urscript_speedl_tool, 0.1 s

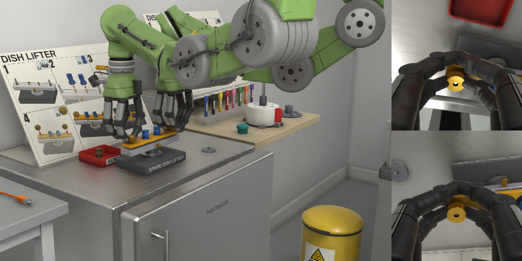R -50 334 1252, 1 100 0, -68 1 -74, 0, tips 18 -2 144, 18 4 145, -18 14 146, -18 -16 146. L -167 332 1160, 0 100 0, 45 0 89, 0, tips 18 4 145, 18 -3 145, -18 -16 145, -18 13 145. Base. Camera 422, 0 27 96, 100 -1 0

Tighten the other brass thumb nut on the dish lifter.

speedl(in_tool([0.000, 0.000, 0.000, 0.00, 0.00, 0.00]), a=5) # right
rq_move(255) # right
set_thumb([0.000, 0.000, 0.000]) # right
set_index([0.000, 0.000, 0.000]) # right
set_middle([0.000, 0.000, 0.000]) # right
set_ring([0.000, 0.000, 0.000]) # right
speedl(in_tool([-0.008, 0.000, 0.001, 0.01, -0.03, 0.29]), a=5) # left
rq_move(255) # left
set_thumb([0.000, 0.000, 0.000]) # left
set_index([0.000, 0.000, 0.000]) # left
set_middle([0.000, 0.000, 0.000]) # left
set_ring([0.000, 0.000, 0.000]) # left
set_base([0.000, 0.000, 0.00])
